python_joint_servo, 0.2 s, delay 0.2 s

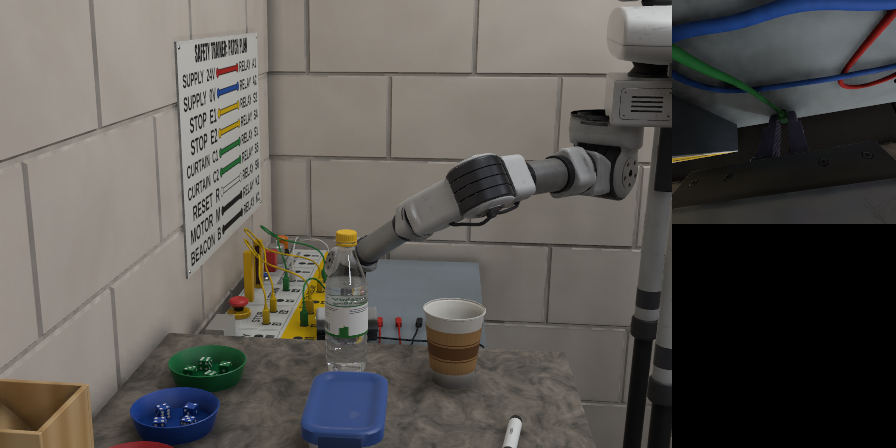R joints -59 96 123 99 -64 -97 31, 667 297 17, -19 72 -67, -97 -25 0, 12. Torso joints 687. Base. Camera 363 1634 641, 23 -94 -25, -97 -24 0
arm.servo_j([-1.032, 1.673, 2.147, 1.729, -1.116, -1.694, 0.535])
arm.gripper.move(0.012)
torso.move(0.687)
base.move(0.000, 0.000, 0.000)

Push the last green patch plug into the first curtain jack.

arm.servo_j([-1.047, 1.707, 2.105, 1.751, -1.154, -1.717, 0.554])
arm.gripper.move(0.000)
